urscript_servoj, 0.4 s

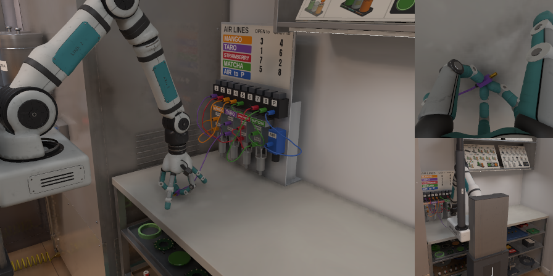R joints -5 39 120 -1 21 -107, 494 40 16, 0 0 -100, -39 92 0, 13, tips 0 -14 132, 108 -35 134, 8 12 132, -9 13 132, -109 -35 133. Torso joints 764. Base. Camera -90 -938 594, 55 77 -32, 81 -59 0
servoj([-0.0919, 0.6801, 2.0908, -0.0111, 0.3713, -1.8680])
rq_move(234)
set_thumb([0.000, -0.014, 0.132])
set_index([0.108, -0.035, 0.134])
set_middle([0.008, 0.012, 0.132])
set_ring([-0.009, 0.013, 0.132])
set_little([-0.109, -0.035, 0.133])
set_torso([0.764])
set_base([0.000, 0.000, 0.0000])

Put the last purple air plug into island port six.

servoj([-0.1134, 0.6634, 2.0516, 0.0031, 0.4250, -1.6831])
rq_move(254)
set_thumb([0.000, -0.008, 0.128])
set_index([0.104, -0.034, 0.136])
set_middle([0.006, 0.006, 0.129])
set_ring([-0.006, 0.008, 0.128])
set_little([-0.105, -0.034, 0.136])
